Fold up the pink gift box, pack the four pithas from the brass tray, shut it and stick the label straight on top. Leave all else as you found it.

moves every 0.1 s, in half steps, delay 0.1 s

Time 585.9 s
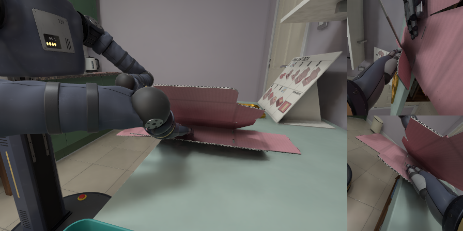C515 R491559360507598518527481594029t551605574i527644597m504654601r482645597l460622585e414507295 L494547416550577541419523555028t547394574i527357597m504346602r483355597l460377585e456517490

Ri500497503 Lt506501501
hold
hold
Ri500498502 L510504510489504502500t507503500
L516500522477510501500t508503500
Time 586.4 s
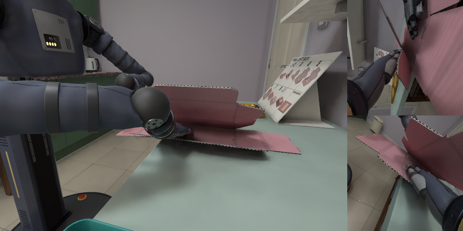C515 R491559360507598518527481594029t551605574i527644597m504654601r482645597l460622585e414507295 L494547416550577541420523555027t546393574i527357597m504346602r483355597l460377585e456517490

L519500528473512503500t509503499
Ri500497503 L516502530473510503500t507502500e477462573
L518504530471510500500t504501500
L517508528473510501500t502501500
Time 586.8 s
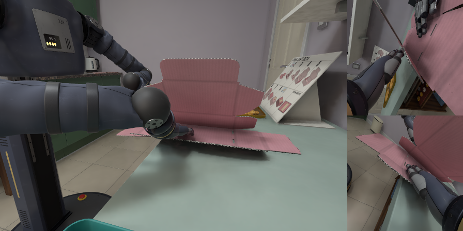C515 R491559360507598518527481594029t551605574i527644597m504654601r482645597l460622585e414506295 L497547420551583522423533555030t554396574i527357597m504346602r483355597l460377585e451511504

L512508521481506502500t502501500
Ri499497503 L510506512489504502500t501500500
L509506508490502500500t500499500
L510508510490502500500
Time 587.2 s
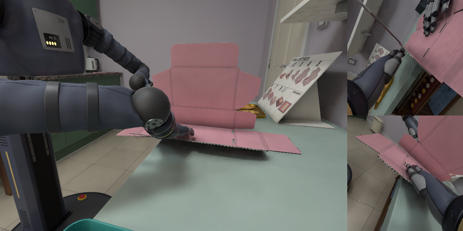C515 R491559360507598518527481594029t551605574i527643597m505654601r482645597l460622585e414506295 L499548424551586506426540554030t556396574i527357597m504346602r483355597l460377585e447505514

Rt499501499i499497504 L508510512489502502500
Ri500497503 L507510514489500502500
Ri500497504 L506510511491500502500
Ri500497503 L508510512493498503500
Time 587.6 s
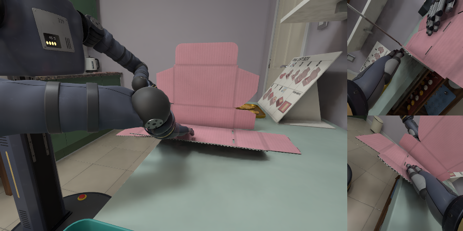C515 R491559360507598518527481594028t551605574i527643597m504654601r482645597l460622585e414506295 L500550426551586499426544551029t555396574i527357597m504346602r483355597l460377585e444504518

L506510509493498503500
Rt500500501 L504510509493498503500
L505508507496498501500
Rt500499501i500497504 L505506503
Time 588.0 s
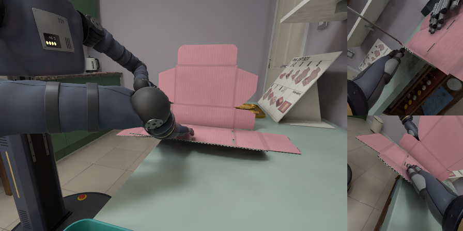C515 R491559360507598518527481594028t551606574i527643597m504654601r482645597l460622585e414506295 L500551428549587495425545548030t555396574i527357597m504346602r483355597l460377585e442503520

Rt500499500
Rt501499500 L504504501498500502500
Rt499500500
Rt499501500
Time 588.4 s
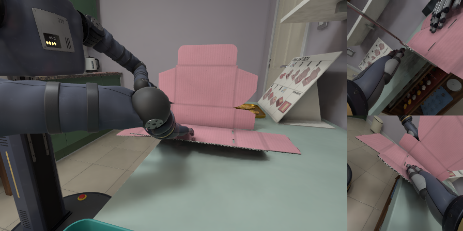C515 R491559360507598518527481594029t551605574i527643597m505654601r482645597l460622585e414506295 L500552429549587494424546547030t555396574i527357597m504346602r483355597l460377585e441503521

L500502498
Rt499501500 L486502499498498502500
Rt499500500i499497503 L469502504493498503500
Rt501499500 L449502510487496503500
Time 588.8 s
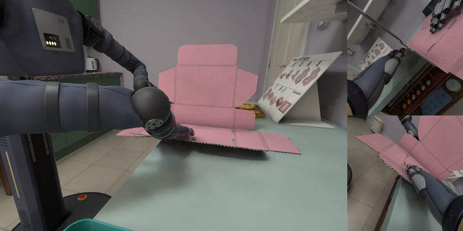C515 R491559360507598518527481594028t550606574i527643597m505654601r482645597l460622585e414506295 L499552429549587493424546546030t555396574i527357597m504346602r483355597l460377585e440503521

R495532495 L432502513485496505500e468492526
Rt503499500 L424502511482496507500
Rt501500500i500497503 L426502511482496507500
Rm499473522 L427502509482496507500
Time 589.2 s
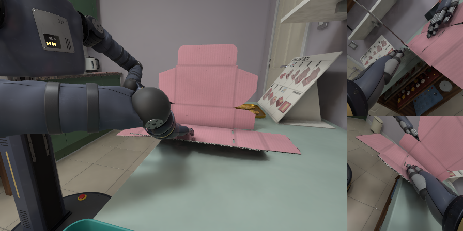C515 R491559360507598518527481594029t551605574i527643597m504654601r482645597l460622585e414507295 L484552431546587485421549538030t555396574i527357597m504346602r483355597l460377585e433501526

L429502508482496507500
L432502502480500510500
L435500497477506514500e480478518
L440498492474510515500
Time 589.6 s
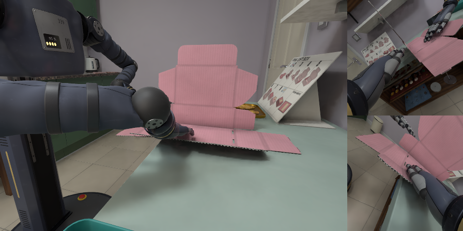C515 R491559360507598518527481594028t551605574i527643597m504654601r482645597l460622585e414507295 L468551433542587473418549529030t555396574i527357597m504346602r483355597l460377585e425499531

L444498486472510515500
Ri500497504 L453496472472506515500
L462492455474504517500
L471490441476500518500
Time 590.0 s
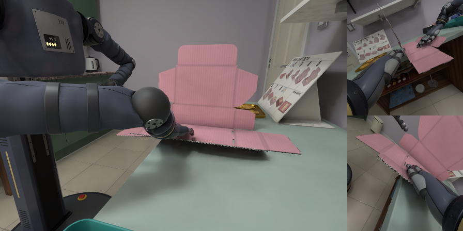C515 R491559360507598518527481594028t551605574i527643597m504654601r482645597l460622585e414507295 L454550429531583454415546525030t555396574i527357597m504346602r483355597l460377585e422496534

Ri500497503 L479490432478496516500
Rm500473522 L490490431480494516500e507562457
L499490434480494518500
L513486439483490521500
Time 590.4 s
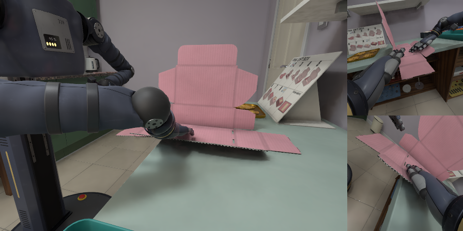C515 R491559360507598518527481594028t551605574i527643597m504654601r482645597l460622585e414507295 L448547414522577440409538516030t555396574i527357597m504346602r483355597l460377585e422508527

L524482444485486525500
L531478449486484528500
L536478452486482528500
L539476451486482528500e534542435
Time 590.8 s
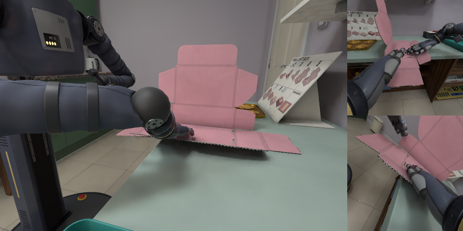C515 R491559360507598518527481594028t551605574i527643597m504654601r482645597l460622585e414506295 L452543402515573433402522503030t555396574i527357597m504346602r483355597l460377585e425520515

L540476453487482526500
L540476455487482526500
L541478459487482526500
L544482466488480526500
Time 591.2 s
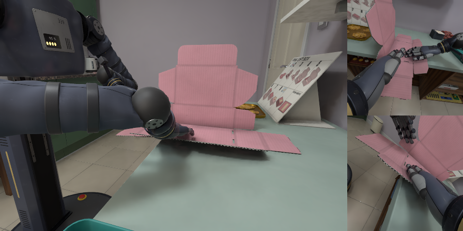C515 R491559360507598518527481594028t551605574i527643597m504654601r482645597l460622585e414507295 L459537391510568427401501488030t555396574i527357597m504346602r483355597l460377585e431528501

L546484473489476524500e520518441
L547488479489474522500
L548490483490474520500
L548490483490474520500
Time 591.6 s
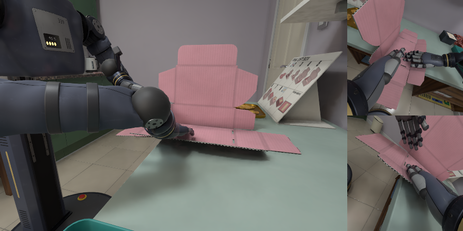C515 R491559360507598518527481594028t551605574i527643597m504654601r482645597l460622585e414506295 L468533385511563423406481472030t555396574i527357597m504346602r483355597l460377585e435532488

Ri500498503 L549490481492474521500e516508444
L549490481491474523500
L550490484489474522500
Ri500499502 L550490484490474520500
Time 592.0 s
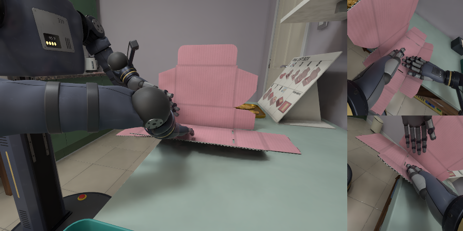C515 R491559360507598518527481594029t551605574i527644597m504654601r482645597l460622585e414506295 L478531381516559421417464456030t555396574i527357597m504346602r483355597l460377585e438534476

Ri500498502 L550490484490474520500e521496447
L548490483489474522500e531488457
Ri500497503 L548492485489474522500e536482463
Ri500498502 L552500486491476523500
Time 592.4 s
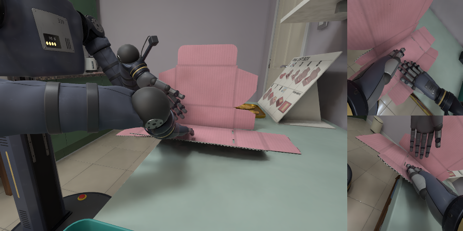C515 R491559360507598518527481594028t551605574i527643598m504654601r482645597l460622585e414507295 L488528377522556420434448445030t555396574i527357597m504346602r483355597l460377585e442534465

L557508489493476523500
Ri500499501 L555514493496478522500
L548516494496480518500e514486472
Ri500499500 L538514496497486514500
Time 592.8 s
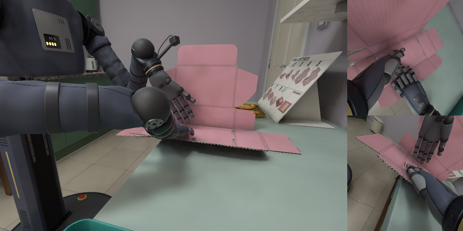C515 R491559360507598518527481594028t551605574i527643598m504654601r482645597l460622585e414507295 L499529375527555421455435439030t555396574i527357597m504346602r483355597l460377585e446531456

Ri500499500 L529510498498490510500
Ri500499500 L516516499
Ri500499499 L508520500
Ri500500498 L504522501
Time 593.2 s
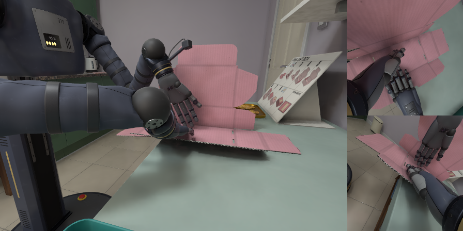C515 R491559360507598518527481594028t551605574i527643598m504654601r482645597l460622585e414506295 L505531374529556423465431437030t555396574i527357597m504346602r483355597l460377585e448529453

Ri501501497 L506528501
Ri501502496 L508528500r497499499
Ri502502495m501473522 L508528500m500499499
Ri502503494 L510528500m499499499r495498498
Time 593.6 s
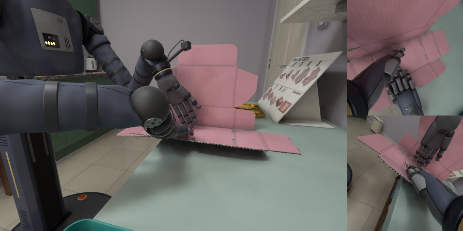C515 R491559360507598517527481594029t551605574i526644597m503654601r482645597l460622585e414506295 L505532374530558424465433435029t555396574i527357597m505347602r486356599l460377585e447529452

Ri502503493 L510526502m498500499
Ri502503494 Lm498501500r494498497
Ri500501497m502472523 Lr493498497
R499530494i499498503r500499501 Lm498500500
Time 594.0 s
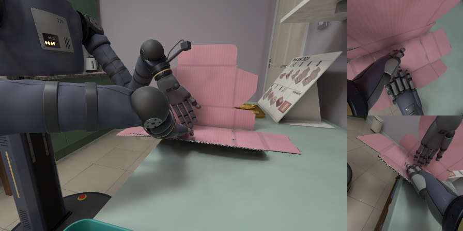C515 R491559360507598517527482594030t551605574i528646592m503655600r482645597l460622585e414506295 L504532374530559425465434433030t555396574i527357597m505346601r487357600l460377585e448529451

R499522494i499498504 Lm498501501r492497496
R498512491i499498504 Lr491497496
R498496489t503499500i500498503 Lm498501501r490497496
R499482485t504499500m503474520 Lr490496495
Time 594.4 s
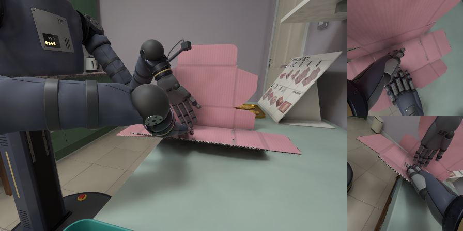C515 R491558360506599516527483595029t551605574i527645595m503653603r482645598l460622585e415506294 L505532374530560426465434433029t555396574i527357597m505347601r486357599l460377585e448529451

R499478475t504499500m503475518 Lr489495494
R501480467m502483511 Lr489495494
R500482461495500503500m501487507 Lm499502502r488495493
R501482457m500498501 Lr488496494
